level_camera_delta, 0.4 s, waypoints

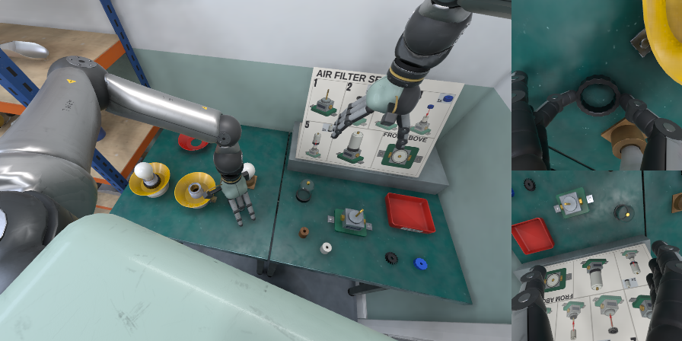R 271 370 359, 0 100 0, -93 0 37, 126, tips 0 -75 145, 23 74 147, 0 74 147, -23 74 147. L -71 662 335, 0 100 0, -47 0 88, 51, tips 0 37 145, 23 -87 141, 0 -32 146, -23 -89 140. Base. Camera 1482, 0 82 57, 100 0 0

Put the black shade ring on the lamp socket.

R500500500500500500500i500500500m500500500r500500500 L500488500500500500485t500490498i500508503m500514497r500501500 B500500500
